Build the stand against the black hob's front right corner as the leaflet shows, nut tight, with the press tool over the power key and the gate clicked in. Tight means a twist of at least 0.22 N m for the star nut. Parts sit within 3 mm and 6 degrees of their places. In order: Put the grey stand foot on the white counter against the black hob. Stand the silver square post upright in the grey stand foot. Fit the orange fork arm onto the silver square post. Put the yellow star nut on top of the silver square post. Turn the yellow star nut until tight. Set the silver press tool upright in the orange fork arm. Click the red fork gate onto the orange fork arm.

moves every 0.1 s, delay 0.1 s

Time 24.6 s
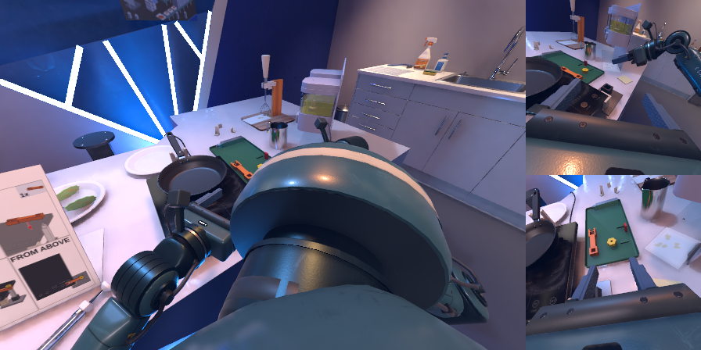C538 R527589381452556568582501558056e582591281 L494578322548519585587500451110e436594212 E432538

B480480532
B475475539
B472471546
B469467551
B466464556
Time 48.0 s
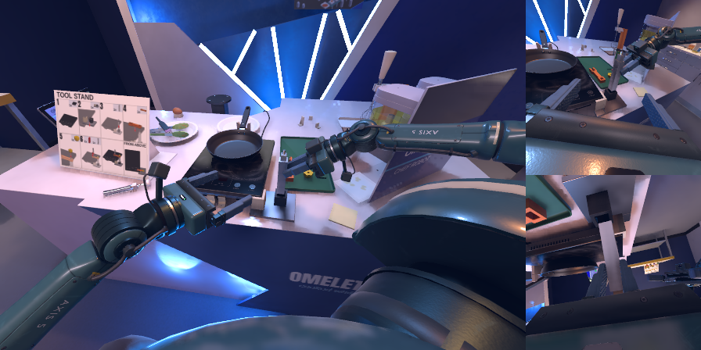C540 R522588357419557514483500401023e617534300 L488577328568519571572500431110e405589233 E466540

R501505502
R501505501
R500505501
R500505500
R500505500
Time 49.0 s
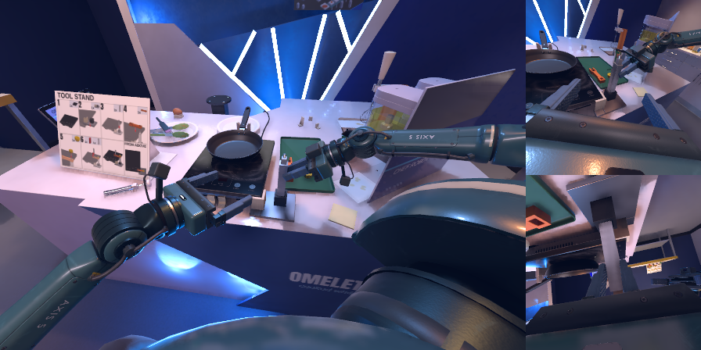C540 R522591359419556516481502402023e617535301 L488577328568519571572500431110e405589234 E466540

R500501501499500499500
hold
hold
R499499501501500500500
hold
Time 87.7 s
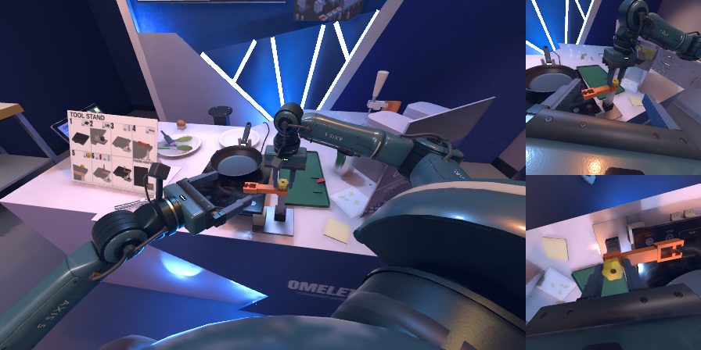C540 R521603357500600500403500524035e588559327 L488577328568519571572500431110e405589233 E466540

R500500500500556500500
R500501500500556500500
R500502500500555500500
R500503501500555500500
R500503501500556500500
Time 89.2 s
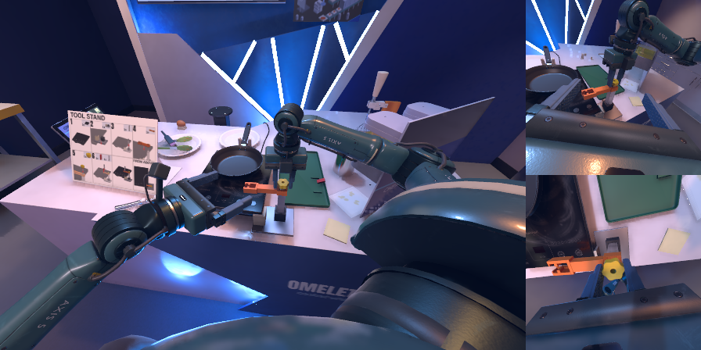C540 R521603357500600501599500485035e587564326 L488577328568519571572500431110e405589234 E466540

R501504502500556500500
R501504502500555500500
R501504502500556500500
R501504501499549500515
R501503501499508500508
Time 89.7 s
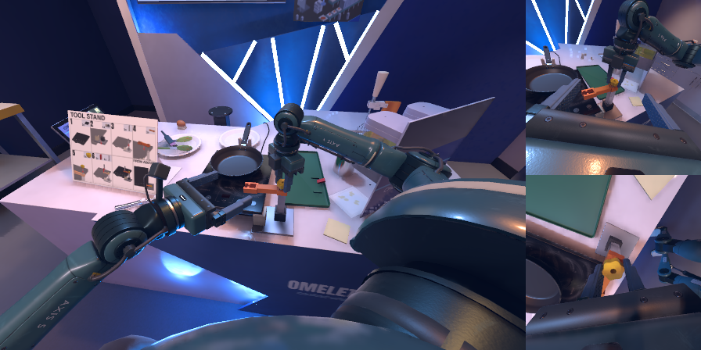C540 R521603357499600501538501408035e587566326 L488577328568519571572500431110e405589234 E466540

R501501501500465500500
R500497500501443500500
R500497500500440500500
R500498500500439500500
R500499500500439501500
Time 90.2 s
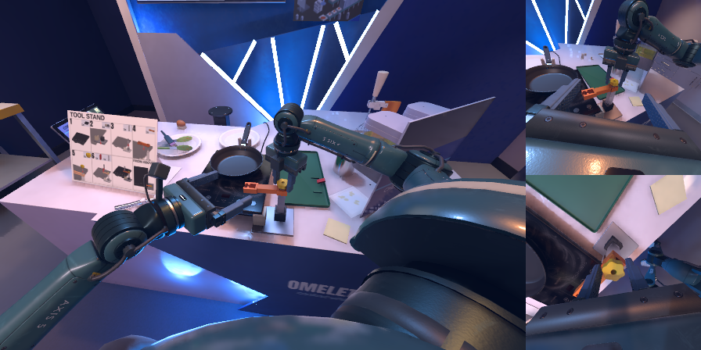C540 R521603357500600500578500437043e587565326 L488577328568519571572500431110e405589233 E466540

R500499500500439501500
R500500500500439500500
R500499500500439500500
R500499500500439501500
R500499500500439501500
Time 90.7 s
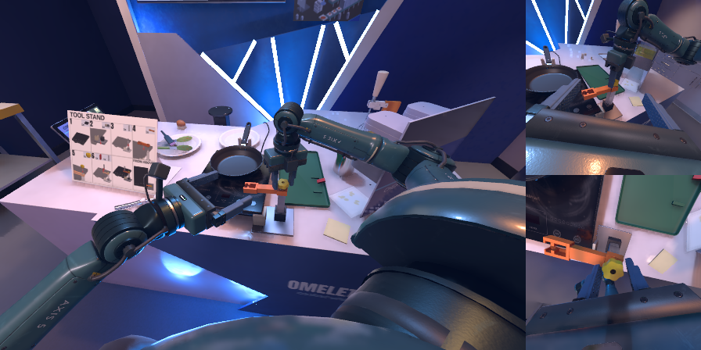C540 R521603357500600500590500543043e587563326 L488577328568519571572500431110e405589233 E466540

R500500500501439500500
R500500500501439500500
R500499500500439500500
R500499500499439500500
R500500500500440500500
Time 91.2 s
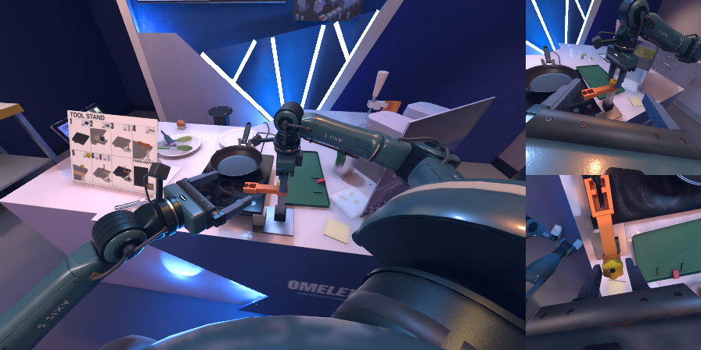C540 R521603357500600501511499599043e588561326 L488577328568519571572500431110e405589233 E466540

R500500500500440501500
R500499500500439501500
R500499500500439500500
R500499500500439500500
R500500500500438500500
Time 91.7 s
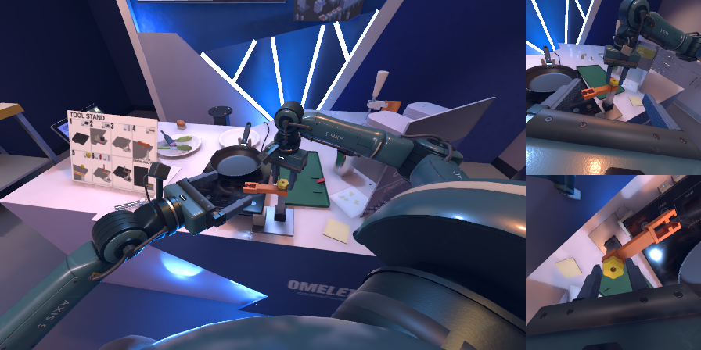C540 R521602357500600500411499545043e588559327 L488577328568519571572500431110e405589233 E466540

R500500500500439500500
R500499500500440500500
R500499500500444500500
R500500500500464500500
R500500500500486500500
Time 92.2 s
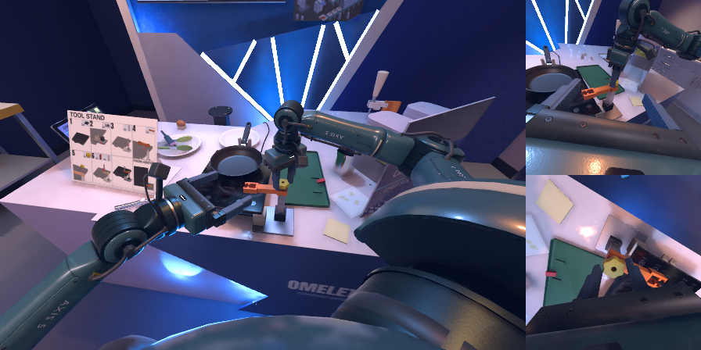C540 R521602357500600500420500440043e589558327 L488577328568519571572500431110e405589233 E466540

R500500500
hold
R500500500500504500487
R500500499500525500500
R500501499500548500500
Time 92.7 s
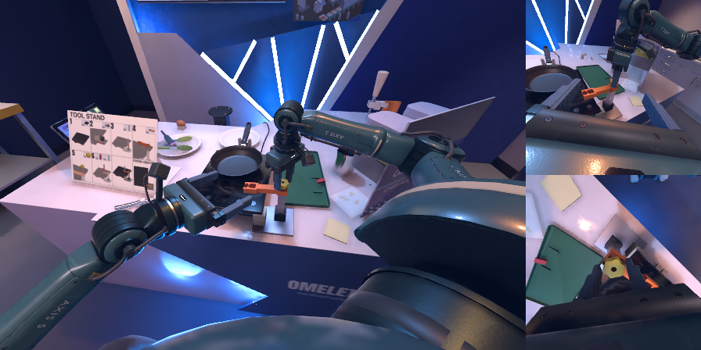C540 R521602357500600500426500432038e589558327 L488577328568519571572500431110e405589233 E466540

R501502500500559500500
R500503500500561500500
R500504500499561500492
R500505500499561500500
R500505500500561500500
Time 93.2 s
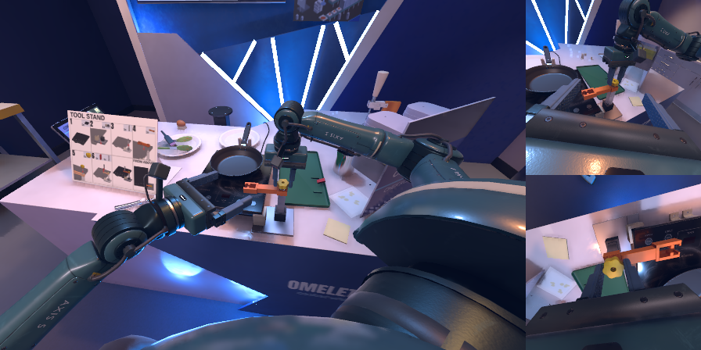C540 R521602357499600501403499526035e588559327 L488577328568519571572500431110e405589233 E466540

R500505500500561500500
R500505500499561500500
R500505500499561500500
R500505500499561500500
R500505500499560500500
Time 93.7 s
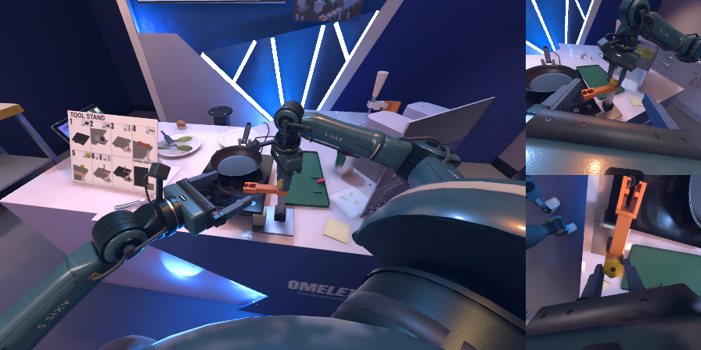C540 R521602357499600501471499596035e588561327 L488577328568519571572500431110e405589234 E466540

R500505500499561500500
R500505500499562500500
R500505500499561500500e499501500
R500505500499561500500
R501505500499561500500
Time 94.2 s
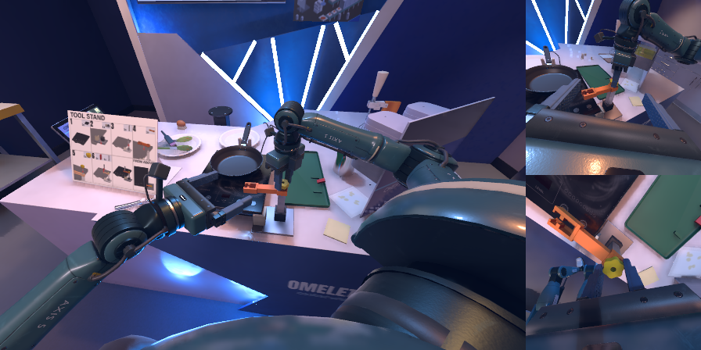C540 R521602357500600501580500560035e588562326 L488577328568519571572500431110e405589234 E466540

R501505500499561500500
R501505500499561500500
R501505500499560500500
R501506500499561500500
R501506500499562500500
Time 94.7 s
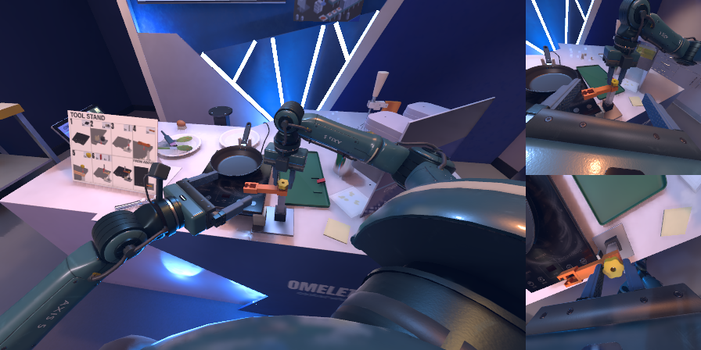C540 R521602357500600501589501455035e587564326 L488577328568519571572500431110e405589233 E466540

R501506500499561500500
R501505500499553500515
R501504500500512500508
R500501500500467500500
R500497500500443500500
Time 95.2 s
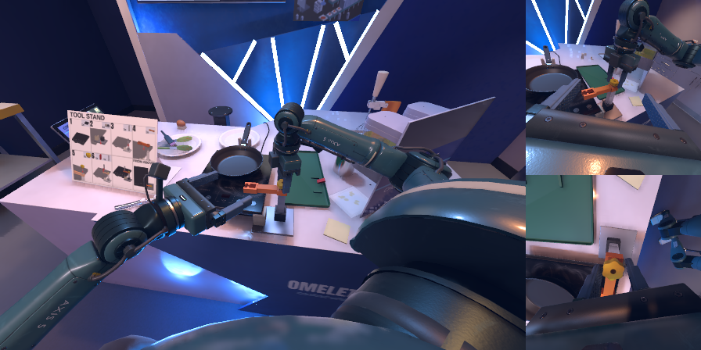C540 R521603357500600500526500403043e587566325 L488577328568520571572500431110e405589233 E466540

R500497500500439500500
R500498501500439500500
R500499500500439501500
R500500500500439501500
R500500500500439500500
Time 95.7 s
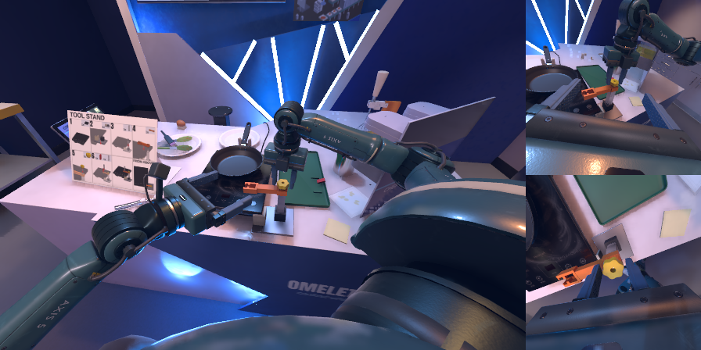C540 R521602357500600500597500477043e587563326 L488577328568519571572500431110e405589233 E466540

R500500500500439500500
R500500500500439500500
R500500500500439501500
R500500500500439501500
R500500500500439501500
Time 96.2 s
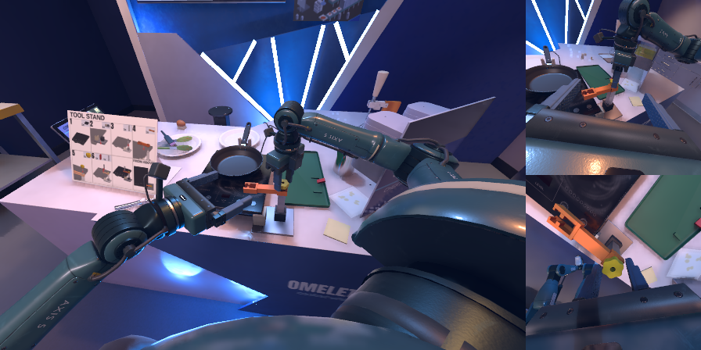C540 R521602357500600500563500578043e588561326 L488577328568519571572500431110e405589233 E466540

R499500500500439500500
R500500500500440500500
R500500500500439500500
R500500500500439501500
R500500500500439501500
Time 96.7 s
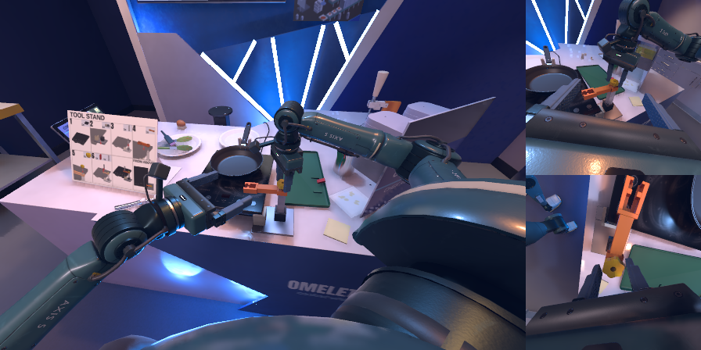C540 R521602357500600500457500590043e588560327 L488577328568519571572500431110e405589233 E466540

R500500500500440500500
R500500500500439500500
R500500500500439500500
R500500500500439501500
R499500500500439501500
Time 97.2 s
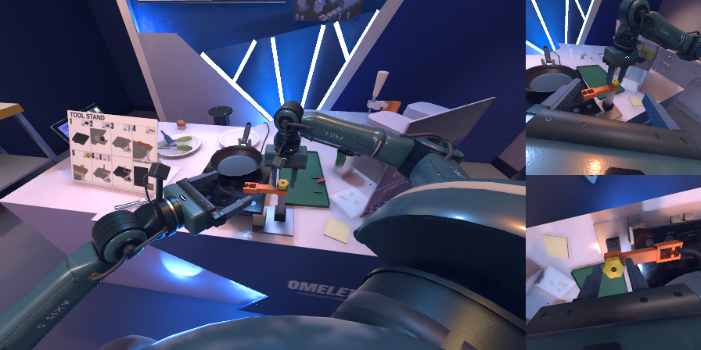C540 R521602357500600500400500501043e589558327 L488577328568519571572500431110e405589233 E466540

R500500500500444500500
R500500500500465500500
R500500500500486500500
hold
hold
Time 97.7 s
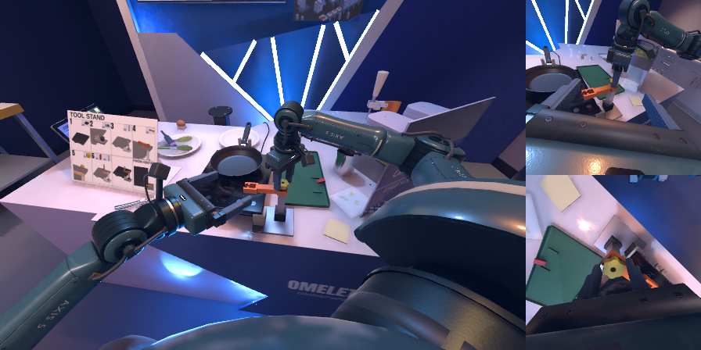C540 R521602357499600500428500431043e589558327 L488577328568519571572500431110e405589233 E466540

R501501500500525500487
R501501500500550500500
R501501500500560499500
R501502500500561499500
R501504500500561500500
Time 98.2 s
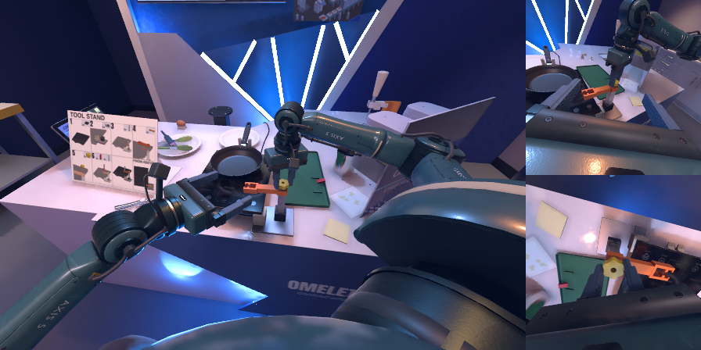C540 R521602357500600500402500481035e589558327 L488577328568519571572500431110e405589233 E466540

R501505501500561500493
R501505501499561499504
R501505500499561499500
R502505500499562499500
R502505500499561499500
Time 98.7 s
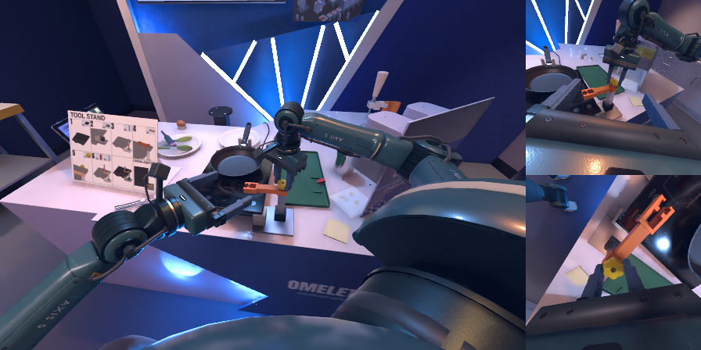C540 R521602357499600501440499580034e588560327 L488577328568519571572500431110e405589234 E466540

R502505500499561499500
R502505500499562499500
R502505500499561500500
R502505500499561500500
R502505500499560500500
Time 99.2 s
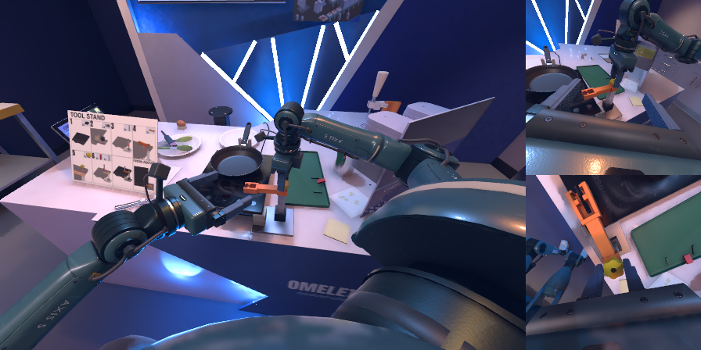C540 R521602357499600501547499588034e588562326 L488577328568519571572500431110e405589233 E466540

R502505500499561500500
R502505500499561500500e499501500
R502505499499561500500
R501505499499561500500
R501505499499561500500
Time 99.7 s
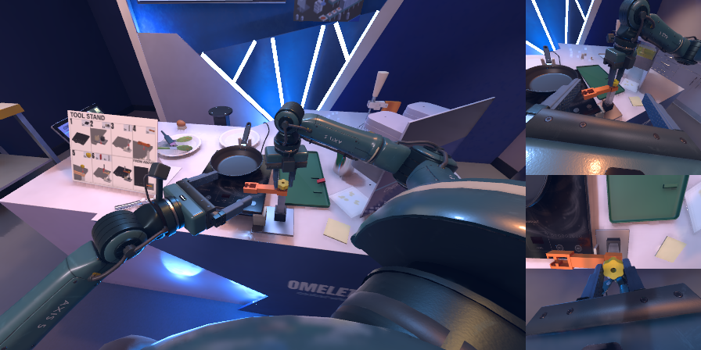C540 R521602357499600501600501497034e588563326 L488577328568519571572500431110e405589233 E466540

R501505500499561500500
R501505500498561500500
R501505500499561500500
R501505500499553500514
R501504500499511500509
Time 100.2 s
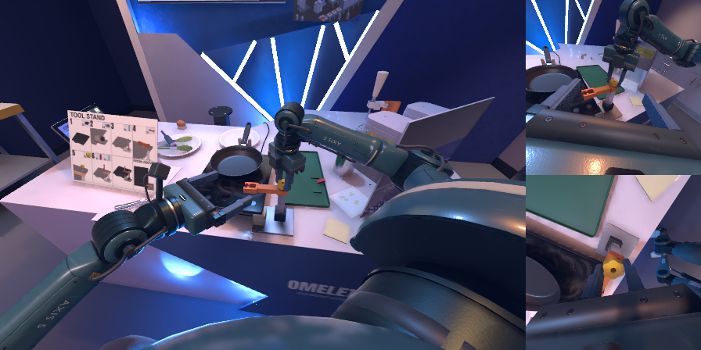C540 R521603357499600501540501408034e587565326 L488577328568519571572500431110e405589234 E466540

R501502500499466500500
R500497500500444500500
R500496499501440500500
R500498500500439500500
R500499500500439500500
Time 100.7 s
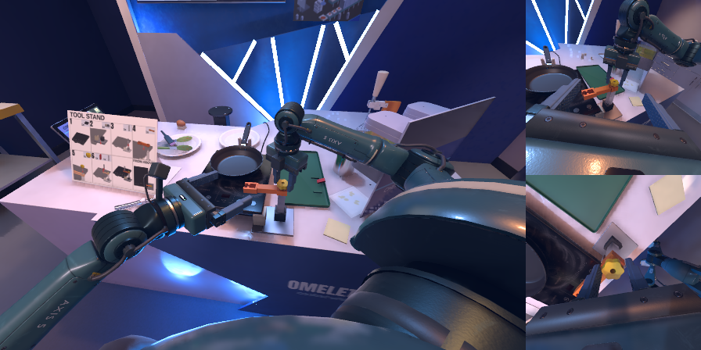C540 R521603357500600500578500437043e587564326 L488577328568519571572500431110e405589233 E466540

R499500500500439501500
R499500500500439501500
R500500500500439500500
R500501500500439500500
R500500500500440501500
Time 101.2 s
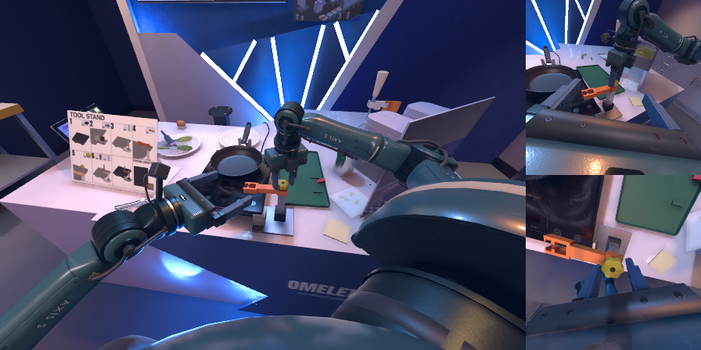C540 R521602357500600500590500544043e588562326 L488577328568519571572500431110e405589233 E466540

R500500500500440501500
R500500500500439500500
R500500500500440500500
R500500500500439501500
R500500500500439501500
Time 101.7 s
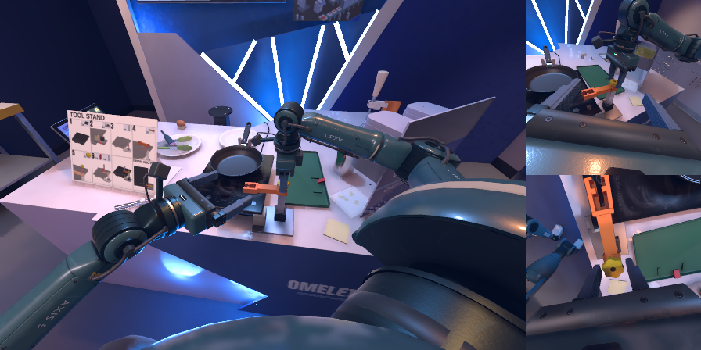C540 R521602357500600500512500599043e588560327 L488577328568519571572500431110e405589233 E466540

R500500500500439500500
R500500500500439500500
R500500500500439501500
R500500500500439501500
R500500500500439500500
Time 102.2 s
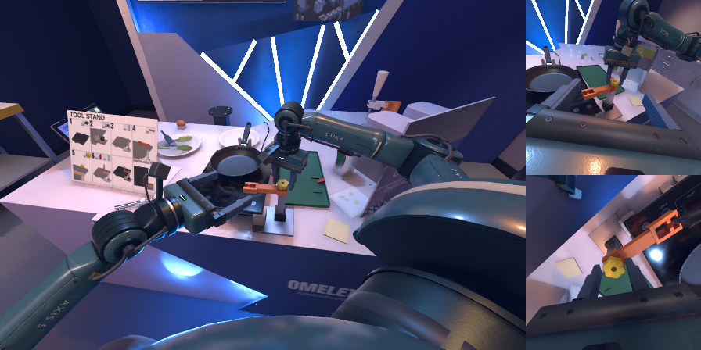C540 R521602357500600500410500544043e589559327 L488577328568519571572500431110e405589233 E466540

R500500500500439500500
R500500500500439500500
R500500500500444500500
R500500500500464500500
hold
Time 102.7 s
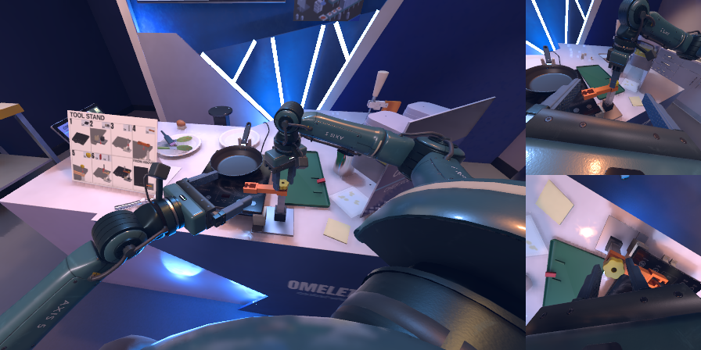C540 R521602357500600500420500440043e589558327 L488577328568519571572500431110e405589233 E466540

hold
hold
R500500500500525500486
R500500500500550500500
R500502500500559500500
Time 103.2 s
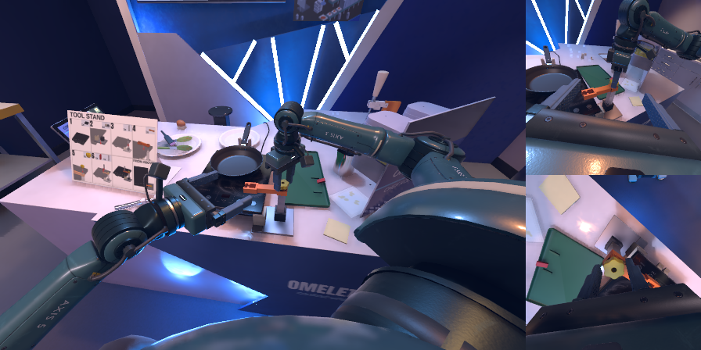C540 R521602357500600500419500442039e589558327 L488577328568519571572500431110e405589233 E466540

R501503501500561500500
R501504501500562499500
R501505501500561499492
R501505501500561499500
R501506501500561499500
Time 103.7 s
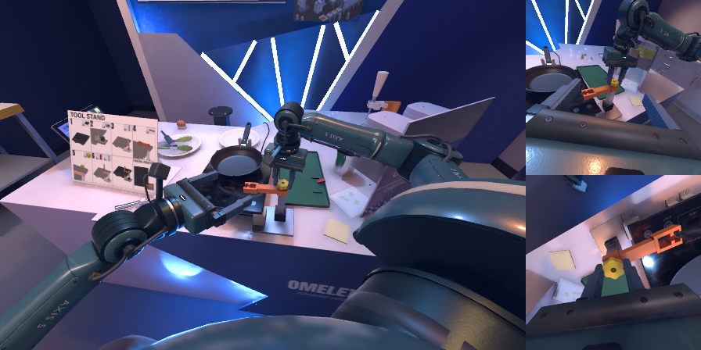C540 R521603357499600500412499547035e589559327 L488577328568519571572500431110e405589234 E466540

R502506500500561499500
R502506500499561499500
R502506500499561499500
R502506500499561499500
R502506500499561499500
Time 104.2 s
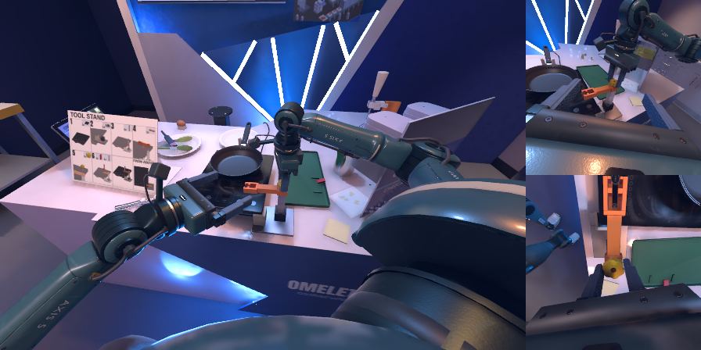C540 R521603357499600501503499600035e588561327 L488577328568519571572500431110e405589234 E466540

R502506500499561499500
R502506500499562500500
R502506499499562500500
R502506499499561500500e501501499
R502506499499560500500
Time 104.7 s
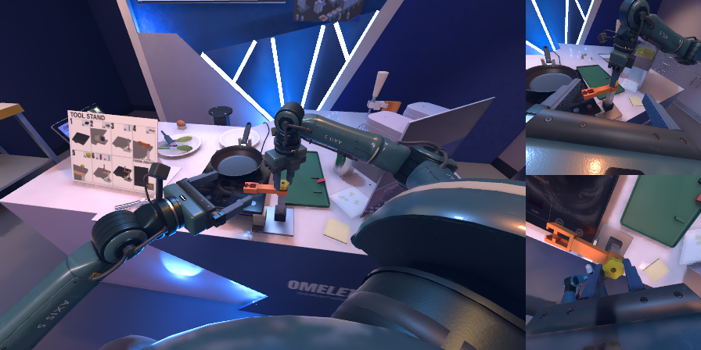C540 R521603358499600501592500540035e588563326 L488577328568519571572500431110e405589234 E466540

R501506499498560500500
R501506499498562500500
R501506499499562500500
R501505499499560499500
R501506500499560500500
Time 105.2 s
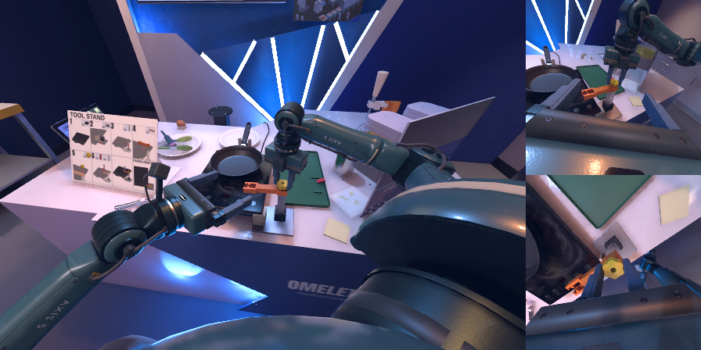C540 R521603357499600501576501435035e587564326 L488577328568519571572500431110e405589234 E466540

R501505500499553500514
R501504500499511500508
R500501500500467500500
R500497499500444500500
R500496500500439500500
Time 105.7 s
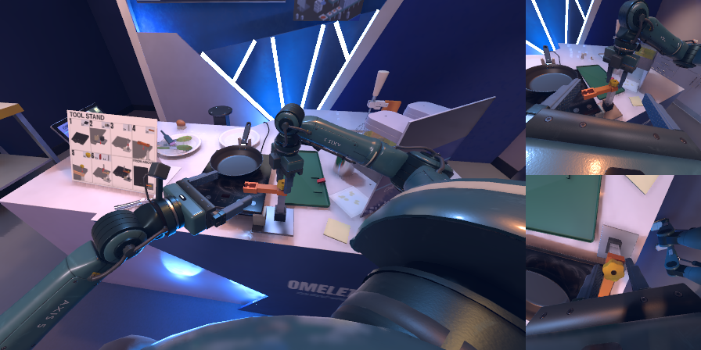C540 R521604357500600500543500410043e587565325 L488577328568520571572500431110e405589233 E466540

R500498501500438500500
R500500500500439501500
R500500499500440501500
R500500500500439500500
R499500500501439500500
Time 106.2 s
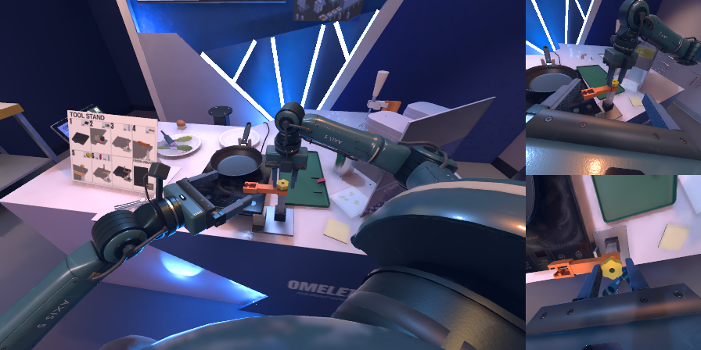C540 R521603357500600500600500499043e588563326 L488577328568519571572500431110e405589233 E466540

R499501500500440500500
R500500500500440501500
R500500500500439501500
R500500500500439500500
R500500500500439500500
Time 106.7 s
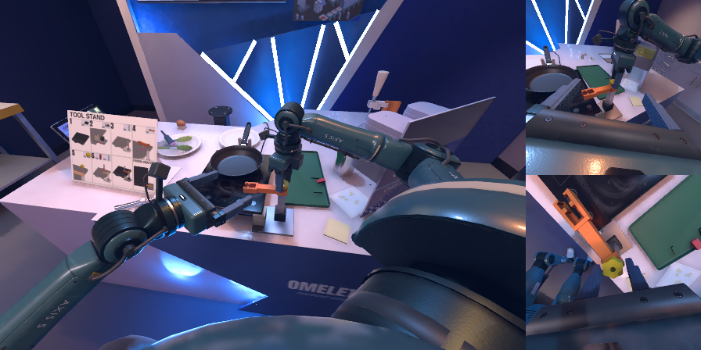C540 R521603357499600500544500590043e588561326 L488577328568519571572500431110e405589233 E466540

R500500500500439500500
R500500500500439501500
R500500500500439501500
R500500500500439500500
R500500500500439500500
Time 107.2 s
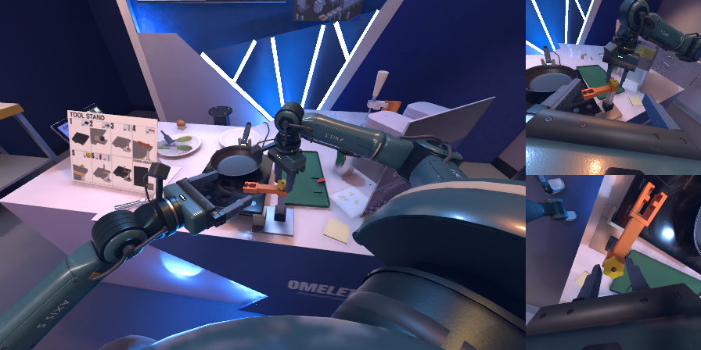C540 R521603357499600500438500579043e589559326 L488577328568519571572500431110e405589233 E466540

R500500500500439500500
R500500500500440500500
R500500500500439500500
R500500500500439501500
R500500500500443501500
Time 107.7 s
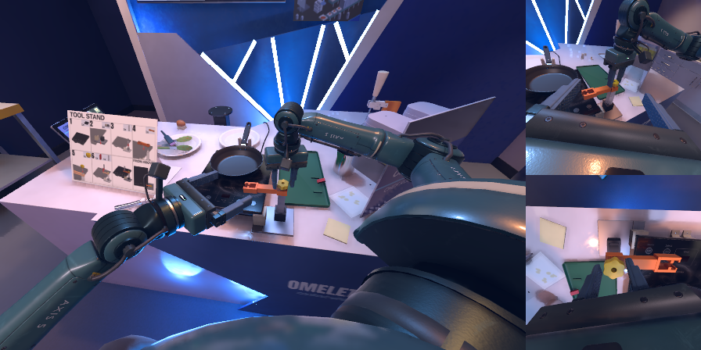C540 R521603357500600500402500479043e589558327 L488577328568519571572500431110e405589233 E466540

R500500500500464500500
R500500500500487500500
hold
R500500500500500500500
R500500500500504500487
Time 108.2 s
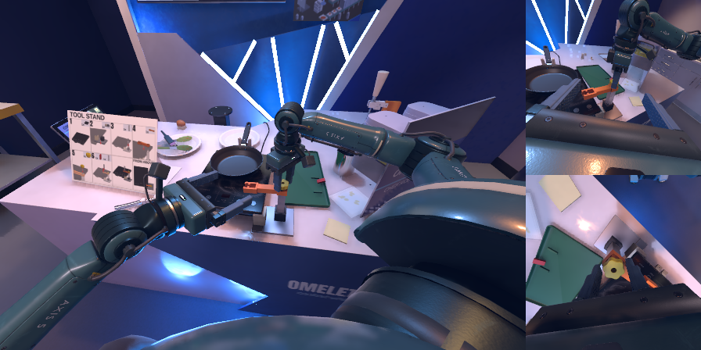C540 R521603357499600500428500431043e589558327 L488577328568519571572500431110e405589233 E466540

R500500500500524500500
R500500500500546499500
R501501501500557499500
R501503501500559499500
R501504501500559499492
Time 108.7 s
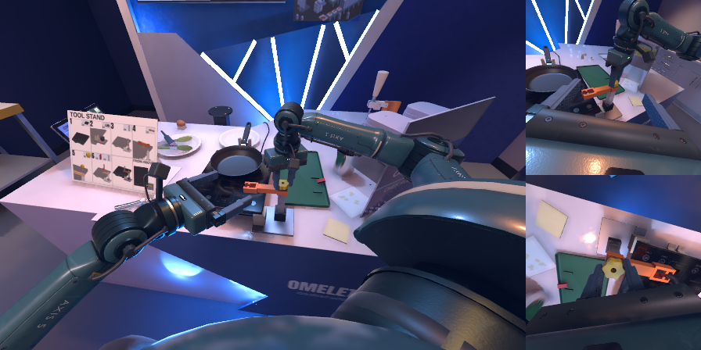C540 R521603357499600500402499480035e589558327 L488577328568519571572500431110e405589233 E466540

R501505501500559499500
R501505501500559499500
R502505501500560499500
R502505501499559499500
R502505500499559499500
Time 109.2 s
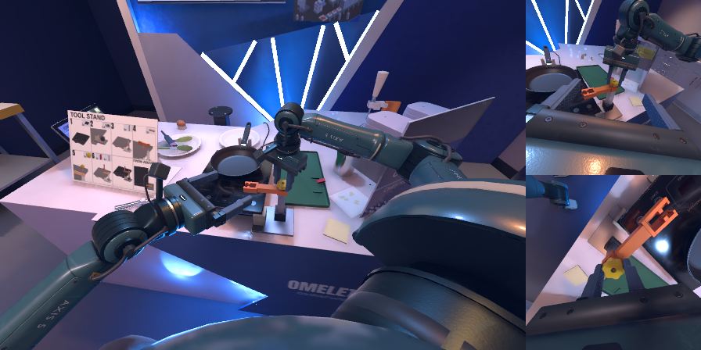C540 R521603357499600501437499577035e589560327 L488577328568519571572500431110e405589234 E466540

R502505500499559499500
R502505500499558499500
R502505500499559499500
R502505500499559499500
R502505500499560499500
